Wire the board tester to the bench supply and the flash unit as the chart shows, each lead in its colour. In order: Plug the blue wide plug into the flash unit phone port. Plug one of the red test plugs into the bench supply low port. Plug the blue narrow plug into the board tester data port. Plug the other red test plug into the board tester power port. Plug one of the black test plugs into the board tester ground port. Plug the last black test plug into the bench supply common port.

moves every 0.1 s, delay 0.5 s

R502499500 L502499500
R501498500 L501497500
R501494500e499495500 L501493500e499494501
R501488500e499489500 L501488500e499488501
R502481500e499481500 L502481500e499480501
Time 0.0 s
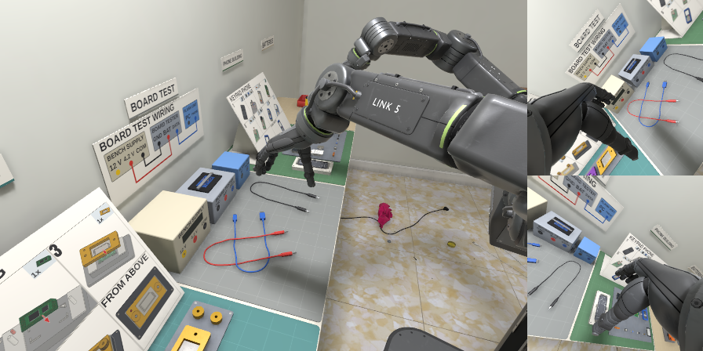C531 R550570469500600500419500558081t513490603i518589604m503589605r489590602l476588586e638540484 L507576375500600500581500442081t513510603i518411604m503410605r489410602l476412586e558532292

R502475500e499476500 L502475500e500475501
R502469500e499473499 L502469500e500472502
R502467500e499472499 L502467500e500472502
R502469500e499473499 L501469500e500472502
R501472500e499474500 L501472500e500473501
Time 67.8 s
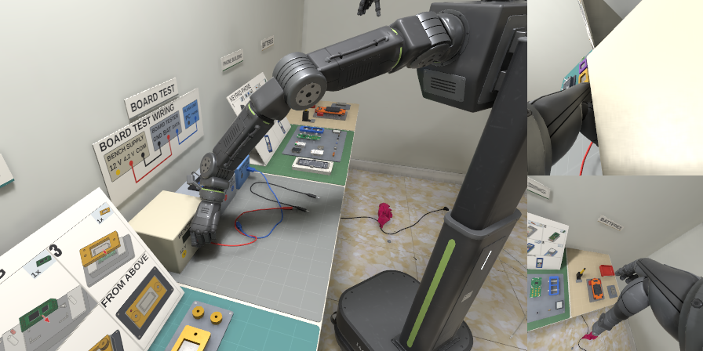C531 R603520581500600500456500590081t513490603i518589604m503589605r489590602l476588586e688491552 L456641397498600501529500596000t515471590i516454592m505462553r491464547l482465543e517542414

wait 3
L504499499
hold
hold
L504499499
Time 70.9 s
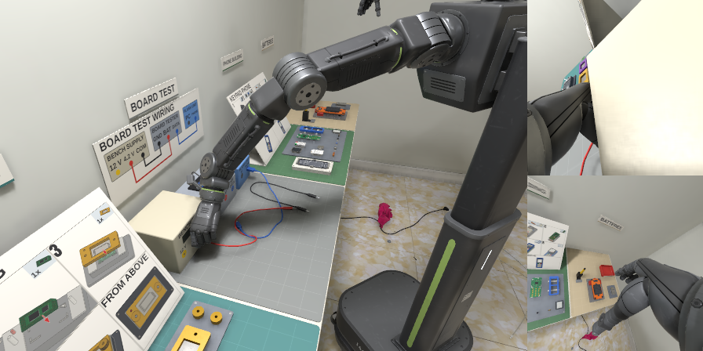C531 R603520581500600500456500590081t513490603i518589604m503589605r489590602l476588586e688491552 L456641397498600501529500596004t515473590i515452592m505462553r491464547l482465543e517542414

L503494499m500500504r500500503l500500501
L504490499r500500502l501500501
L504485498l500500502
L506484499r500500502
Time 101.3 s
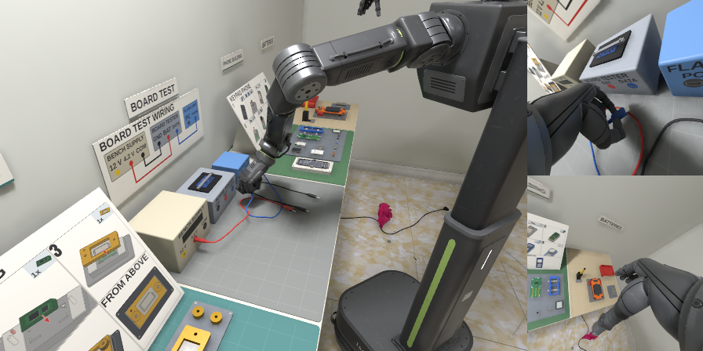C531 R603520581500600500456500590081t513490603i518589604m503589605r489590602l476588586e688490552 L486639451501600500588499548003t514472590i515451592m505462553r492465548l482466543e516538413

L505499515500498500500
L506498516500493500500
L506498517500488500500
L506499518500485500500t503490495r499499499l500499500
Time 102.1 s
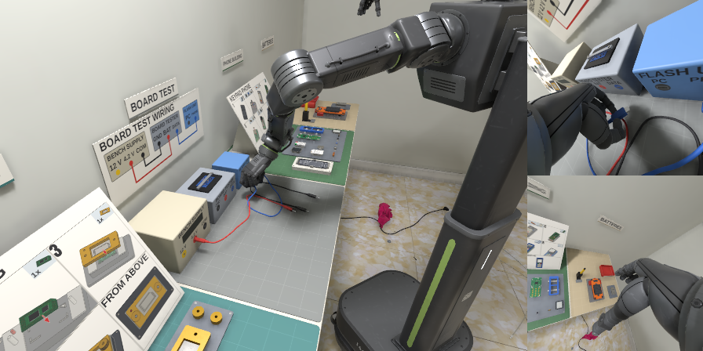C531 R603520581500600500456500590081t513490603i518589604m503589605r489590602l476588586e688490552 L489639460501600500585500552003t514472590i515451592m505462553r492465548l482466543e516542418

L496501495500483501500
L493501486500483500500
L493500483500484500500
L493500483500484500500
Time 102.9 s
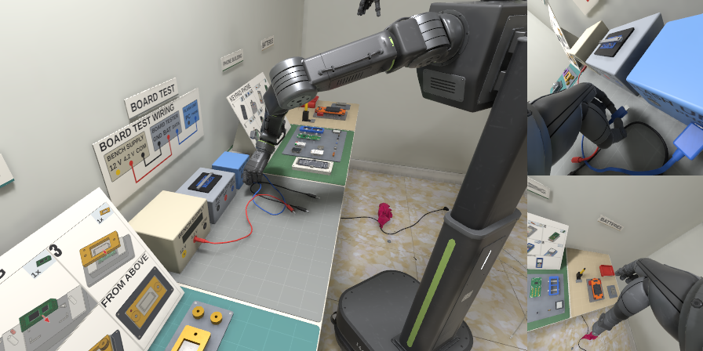C531 R603520581500600500456500590081t513490603i518589604m503589605r489590602l476588586e688490552 L488640464500600500559500581003t516473590i515451592m505462553r491464547l482465543e515547428

L496500487500489501500
L497500489500490500500e499498504
L498500490500491500500
hold
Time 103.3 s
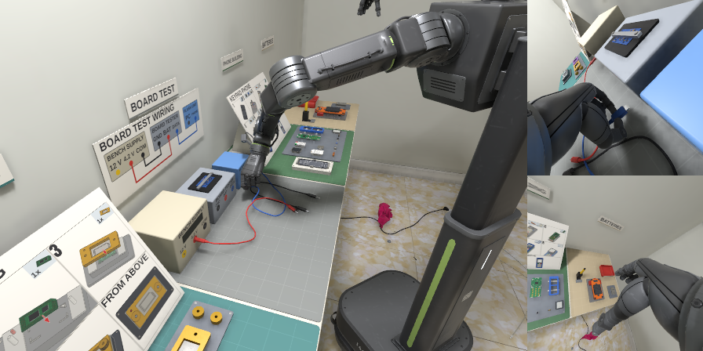C531 R603520581500600500456500590081t513490603i518589604m503589605r489590602l476588586e688490552 L486640459500600500544500590003t516473590i515451592m505462553r491464547l482465543e515546428

L500499497
hold
hold
hold
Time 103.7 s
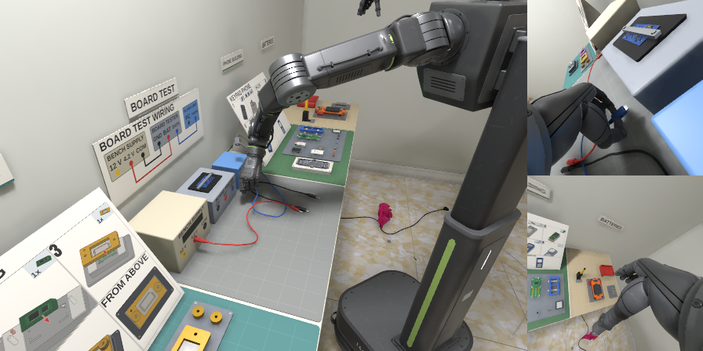C531 R603520581500600500456500590081t513490603i518589604m503589605r489590602l476588586e688490552 L484641455500600500531500595003t516473590i515451592m505462553r491464547l482465543e515545428

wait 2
L500499500500501500500
L499499500500503500500
L498499500500505500500
L497499501500506500500t500489495i502510495
L496499501500505500500
L495499501500504500500
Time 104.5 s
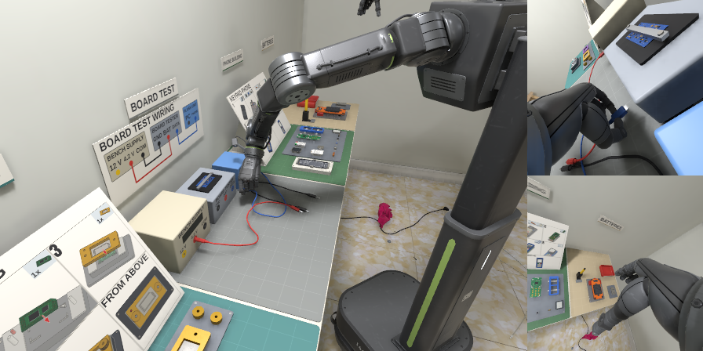C531 R603520581500600500456500590081t513490603i518589604m503589605r489590602l476588586e688490552 L483641454500600500528500596003t516473590i515451592m505462553r491464547l482465543e514545429

L495499501
L496499502
L497499502
hold
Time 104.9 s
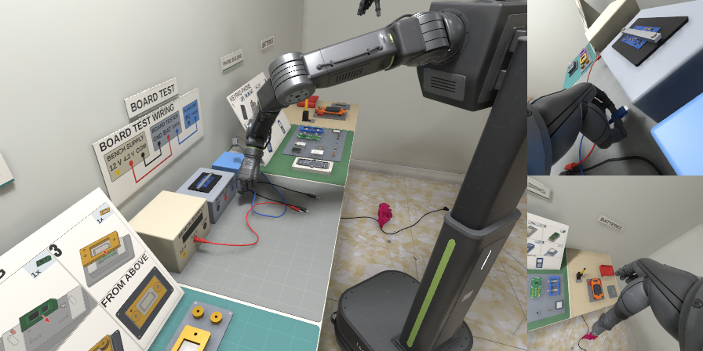C531 R603520581500600500456500590081t513490603i518589604m503589605r489590602l476588586e688490552 L482641454500600500533500594003t516473590i516451592m505462553r491464547l482465543e514545429

L499499500
hold
L500499500
L500499500
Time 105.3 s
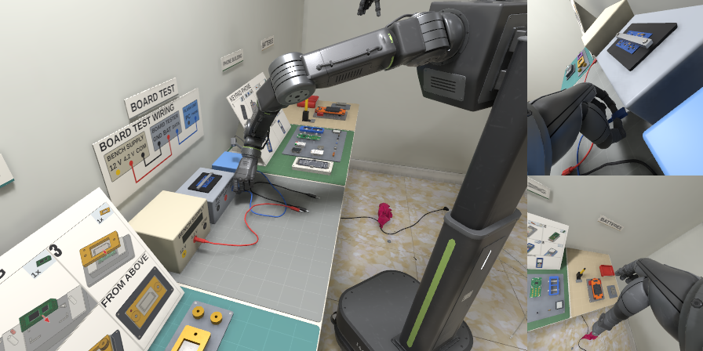C531 R603520581500600500456500590081t513490603i518589604m503589605r489590602l476588586e688490552 L480641455500600500536500593003t515472590i517451592m505462553r491464547l482465543e514545429

L500499500
L500499500
L500499500
L500498500
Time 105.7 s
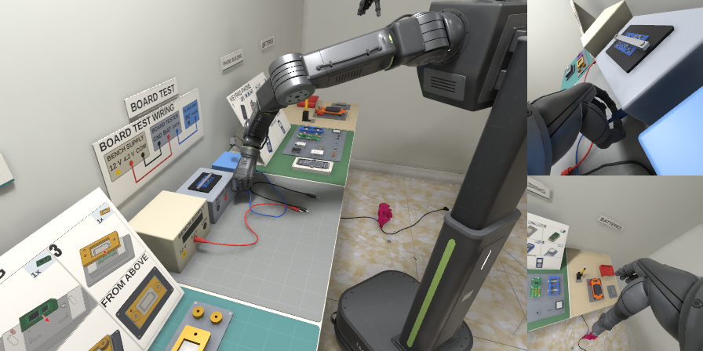C531 R603520581500600500456500590081t513490603i518589604m503589605r489590602l476588586e688490552 L479641455500600500536500593003t515472590i517451592m505462553r491464547l482465543e514545430

L500498500
L499498500
hold
L499499500
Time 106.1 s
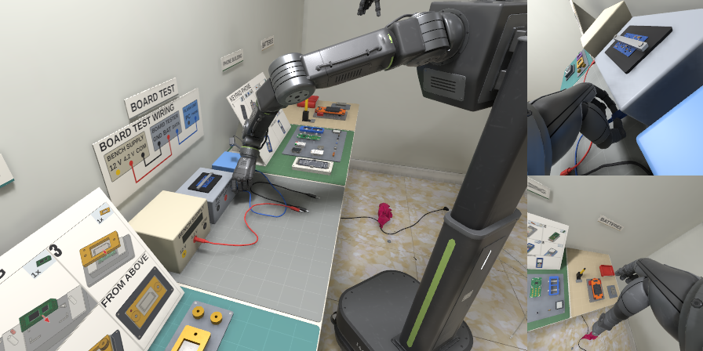C531 R603520581500600500456500590081t513490603i518589604m503589605r489590602l476588586e688490552 L479641456500600500536500593003t515472590i517451592m505462553r491464547l482465543e514545430

L499499501
L501499500
Lt504490495
hold
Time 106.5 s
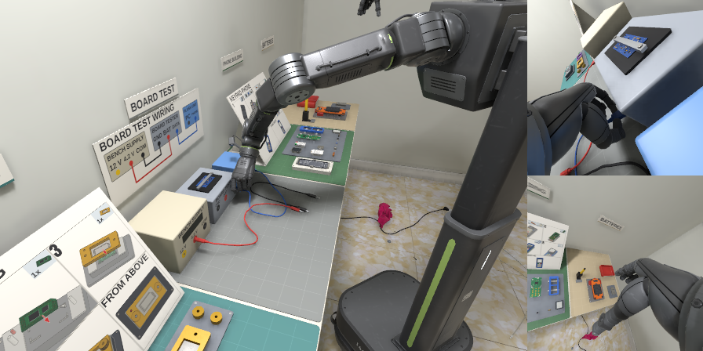C531 R603520581500600500456500590081t513490603i518589604m503589605r489590602l476588586e688490552 L478641456500600500536500593003t514472590i517451592m505462553r491464547l482465543e514545430

hold
hold
hold
L502499500
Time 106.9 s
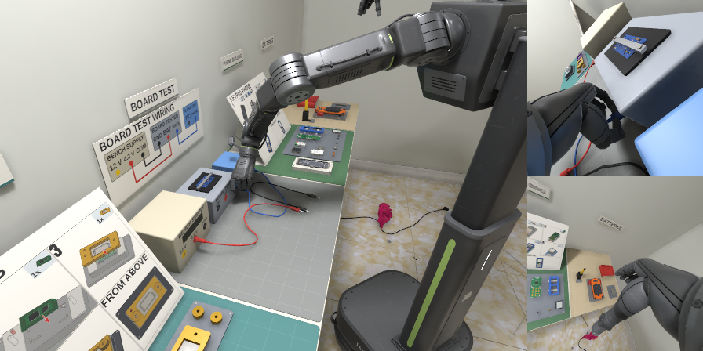C531 R603520581500600500456500590081t513490603i518589604m503589605r489590602l476588586e688490552 L478641456500600500536500593002t513472590i517452592m505462553r491464547l482465543e514545431

hold
L503499499
L503499499
L503499499
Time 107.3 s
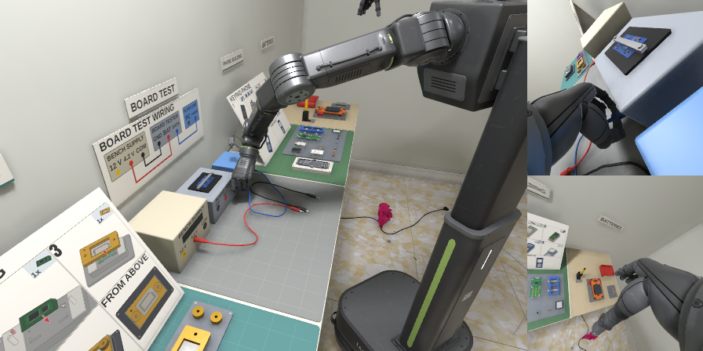C531 R603520581500600500456500590081t513490603i518589604m503589605r489590602l476588586e688490552 L478641456500600500536500593002t514472590i517452592m505462553r491464547l482465543e514545430

L503499499
hold
hold
L502499499
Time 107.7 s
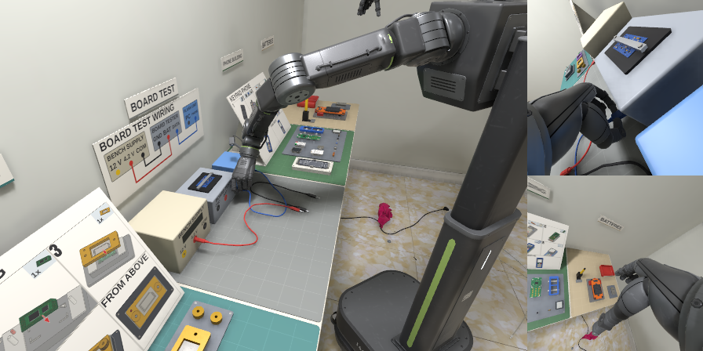C531 R603520581500600500456500590081t513490603i518589604m503589605r489590602l476588586e688490552 L479641456500600500536500593002t515472590i517452592m505462553r491464547l482465543e514545430

hold
hold
hold
Lt503490496i501510494
hold
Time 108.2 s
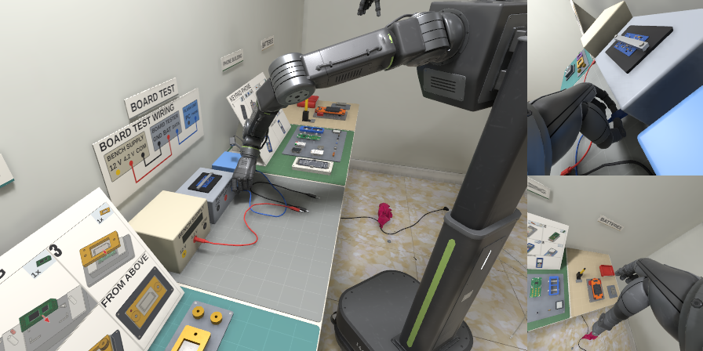C531 R603520581500600500456500590081t513490603i518589604m503589605r489590602l476588586e688490552 L479641455500600500536500593002t515472590i517452592m505462553r491464547l482465543e514545430

hold
Li497511492
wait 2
L502499500t503491496i497509495
L503499499t503492496i496508495
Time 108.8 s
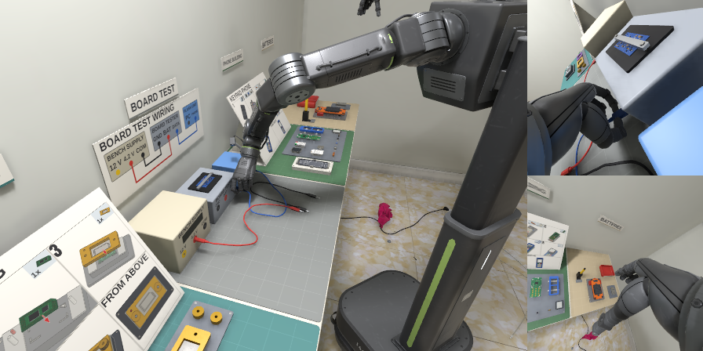C531 R603520581500600500456500590081t513490603i518589604m503589605r489590602l476588586e688490552 L479641455500600500536500593002t516472590i520452592m505462553r491464547l482465543e514545430

L504499499i495508496
L505499498501499500500t502493497i496507496
L505499498t500493497i500506497
L505499498500498500500i501505498
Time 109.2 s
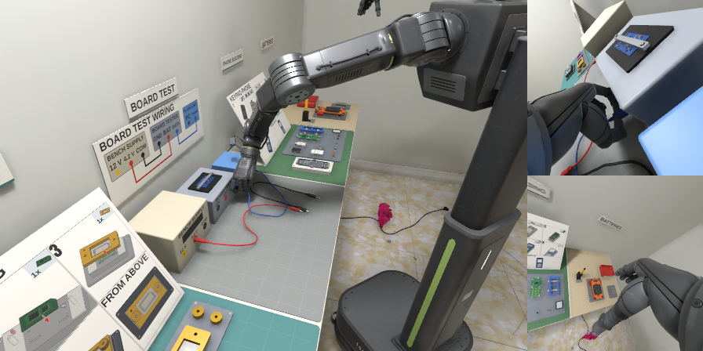C531 R603520581500600500456500590081t513490603i518589604m503589605r489590602l476588586e688490552 L479641455500600500536500593002t516472591i521453591m505462553r491464547l482465543e514545430

L505499498
L505499499500498500500t500494497
hold
hold
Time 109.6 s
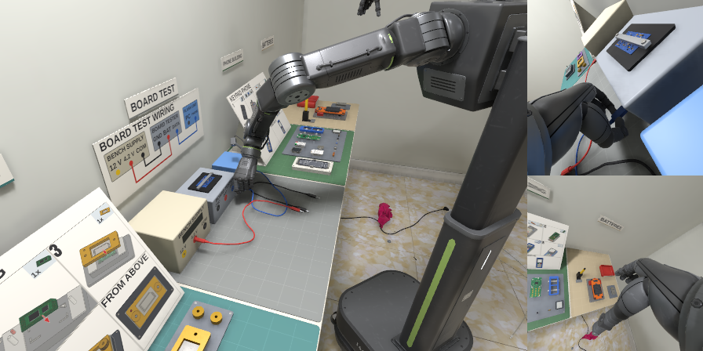C531 R603520581500600500456500590081t513490603i518589604m503589605r489590602l476588586e688490552 L480641455500600500535500593003t518472590i515452591m505462553r491464547l482465543e514545429

Lt500494497i501506497
hold
hold
hold
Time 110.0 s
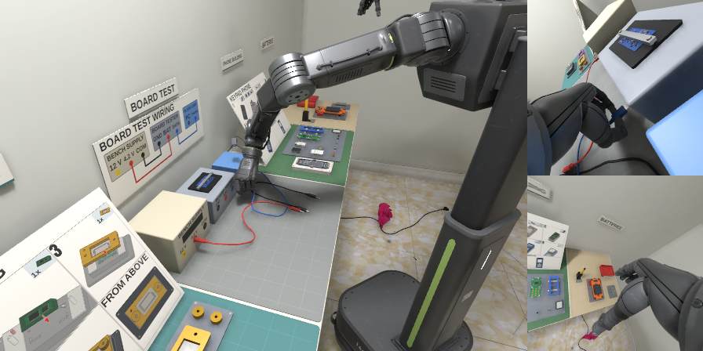C531 R603520581500600500456500590081t513490603i518589604m503589605r489590602l476588586e688490552 L481641455500600500534500594003t517472590i515452592m505462553r491464547l482465543e514545429

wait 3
L500499500500501500500
L500498500500502500500t499494498
L499498500500502500500
L499498501500502500500
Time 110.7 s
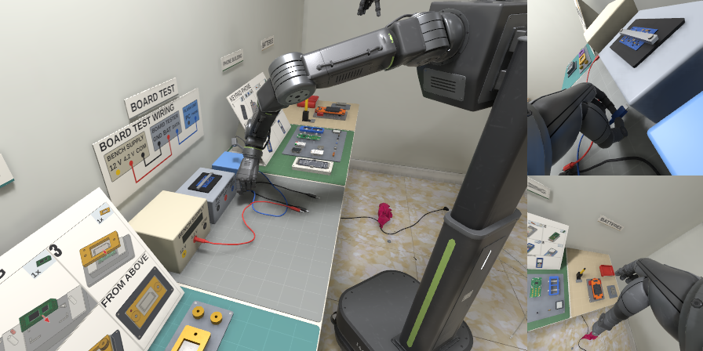C531 R603520581500600500456500590081t513490603i518589604m503589605r489590602l476588586e688490552 L481641455500600500533500594003t517472590i515452592m505462553r491464547l482465543e514545429

L498499501500502500500
L498499501
hold
L500499500
hold
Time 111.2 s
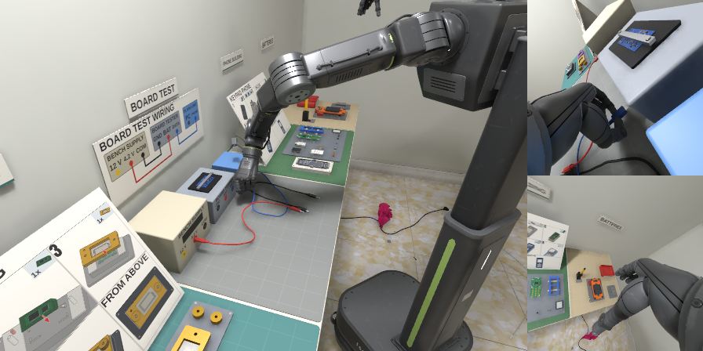C531 R603520581500600500456500590081t513490603i518589604m503589605r489590602l476588586e688490552 L481641455500600500535500594003t516472590i515452592m505462553r491464547l482465543e514545429

hold
hold
hold
hold
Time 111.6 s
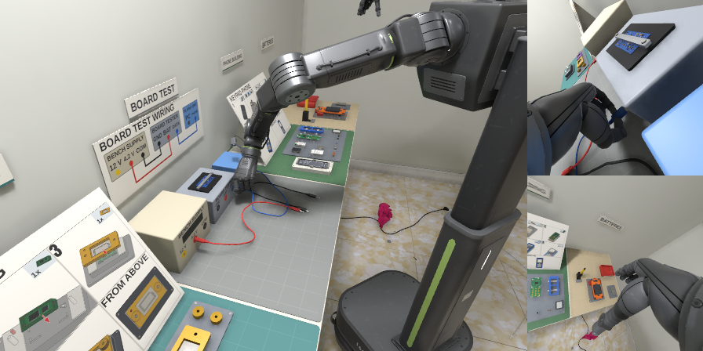C531 R603520581500600500456500590081t513490603i518589604m503589605r489590602l476588586e688490552 L480641455501600500536500593003t516472590i515452592m505462553r491464547l482465543e514545429

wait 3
L500499499
L500499499500499500500
L499499500
hold
L500498500500499501500
L500498500
hold
L500499500
L500499500t499494497i501506496
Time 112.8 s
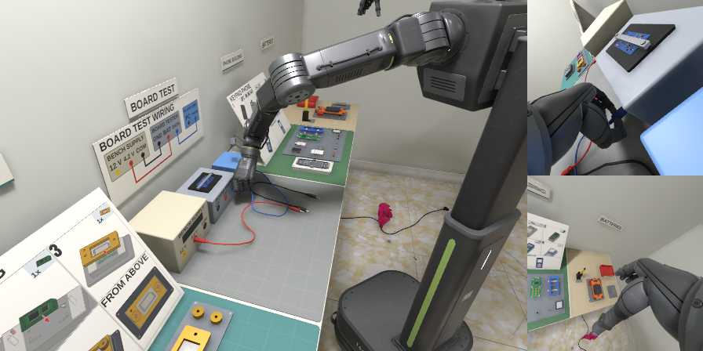C531 R603520581500600500456500590081t513490603i518589604m503589605r489590602l476588586e688490552 L479641455501600500536500593003t516472590i515452592m505462553r491464547l482465543e514545429

L500499500
L500499500
L500499500
L500499500
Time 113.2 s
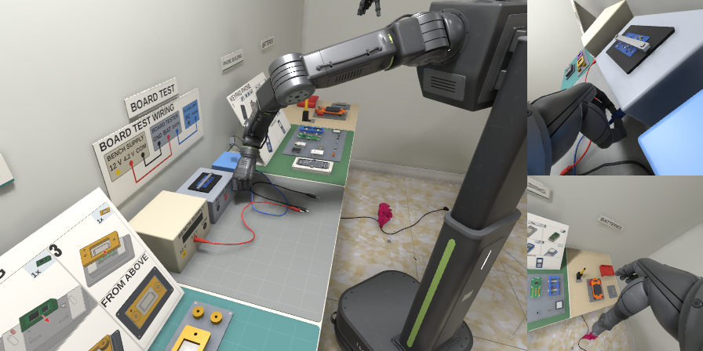C531 R603520581500600500456500590081t513490603i518589604m503589605r489590602l476588586e688490552 L479641455500600500535500594003t516472590i515452592m505462553r491464547l482465543e514545430

hold
L500499500
hold
L499499500
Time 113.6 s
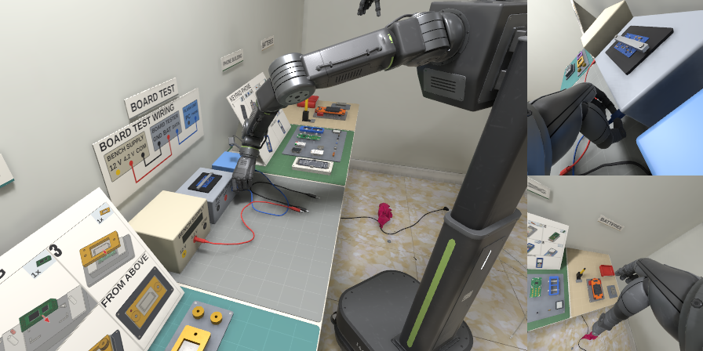C531 R603520581500600500456500590081t513490603i518589604m503589605r489590602l476588586e688490552 L479641456500600500535500594003t515472590i515451592m505462553r491464547l482465543e514545430

L501499500
hold
hold
hold
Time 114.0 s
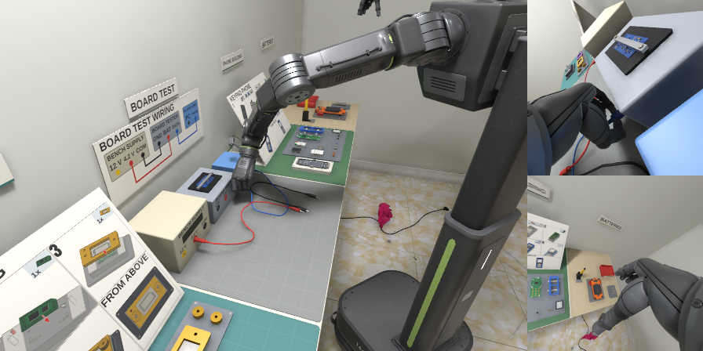C531 R603520581500600500456500590081t513490603i518589604m503589605r489590602l476588586e688490552 L478641456500600500535500594003t514472590i515451592m505462553r491464547l482465543e514545430

hold
hold
hold
hold
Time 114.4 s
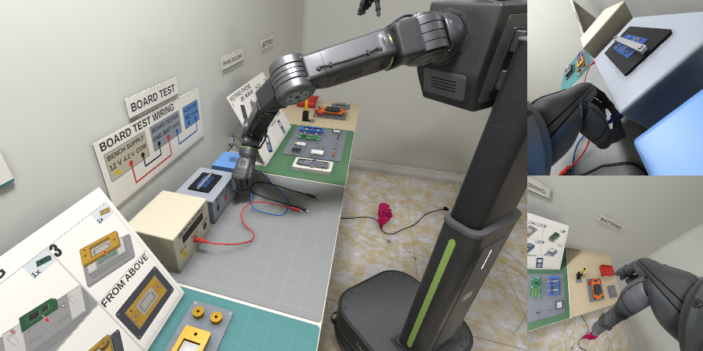C531 R603520581500600500456500590081t513490603i518589604m503589605r489590602l476588586e688490552 L478641456500600500535500594003t514472590i515451592m505462553r491464547l482465543e514545430

hold
hold
L500499500
hold
hold
L499499500
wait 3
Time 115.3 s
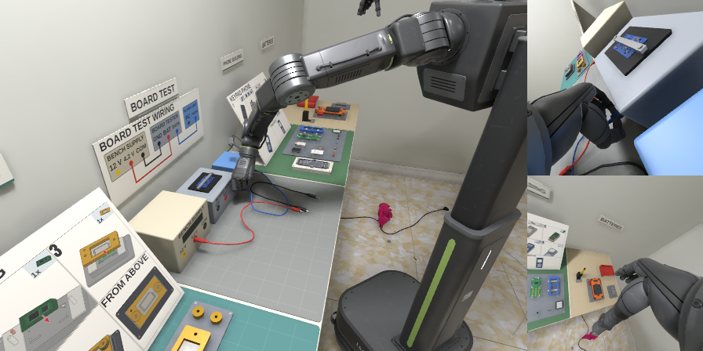C531 R603520581500600500456500590081t513490603i518589604m503589605r489590602l476588586e688490552 L478641456500600500535500594003t514472590i515451592m505462553r491464547l482465543e514545430

hold
hold
hold
hold
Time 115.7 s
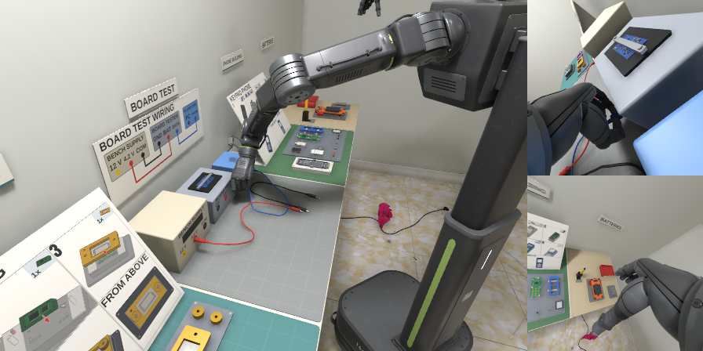C531 R603520581500600500456500590081t513490603i518589604m503589605r489590602l476588586e688490552 L478641456500600500535500594003t514472590i515451592m505462553r491464547l482465543e514546431

hold
Lt503493497i502509495
L500499501500499500500t503492497
hold
L500499502500498500500
hold
L499499502500498500500
hold
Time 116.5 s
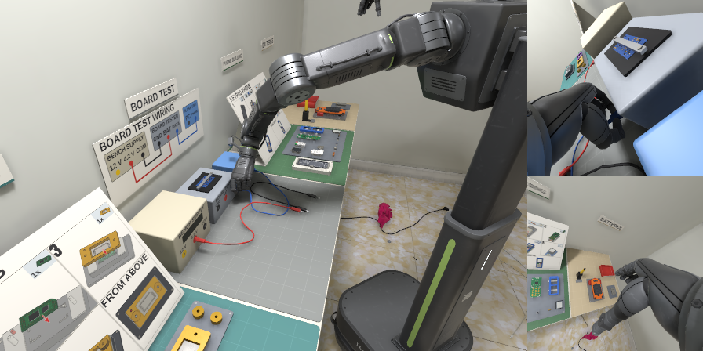C531 R603520581500600500456500590081t513490603i518589604m503589605r489590602l476588586e688490552 L478641456500600500535500594003t514472590i515451592m505462553r491464547l482465543e515546431

hold
hold
L499499501
hold
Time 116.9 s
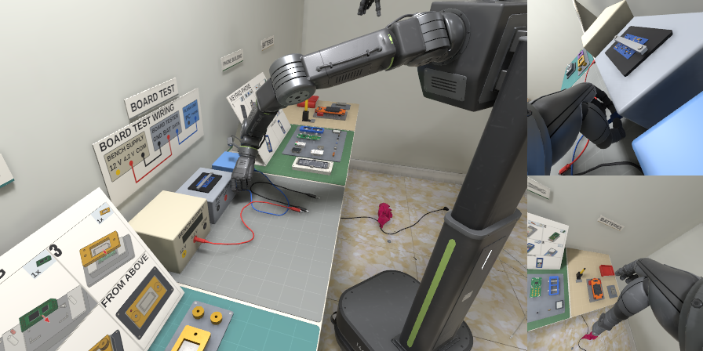C531 R603520581500600500456500590081t513490603i518589604m503589605r489590602l476588586e688490552 L478641456500600500533500594003t514472590i516451592m505462553r491464547l482465543e515546431

hold
hold
hold
hold
hold
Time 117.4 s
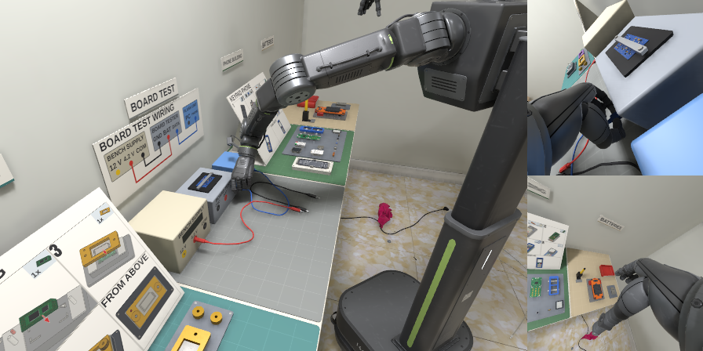C531 R603520581500600500456500590081t513490603i518589604m503589605r489590602l476588586e688490552 L478641456500600500532500595003t514472590i516451592m505462553r491464547l482465543e515546431

L500499501
L501499500
L502499499
hold
L503499499
L503499499
L503499498500501500500
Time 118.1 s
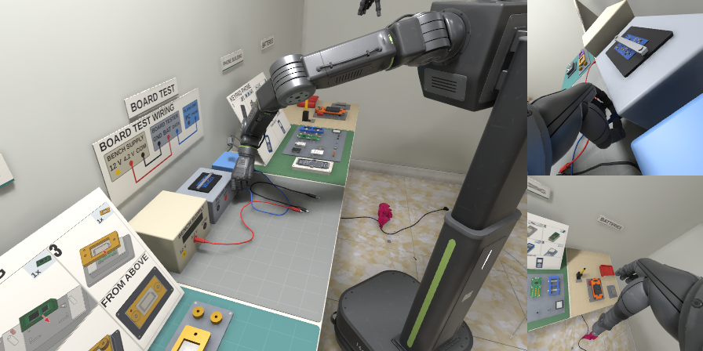C531 R603520581500600500456500590081t513490603i518589604m503589605r489590602l476588586e688490552 L478640456500600500532500595003t514472590i516451592m505462553r491464547l482465543e515546431

hold
L502499499
hold
hold
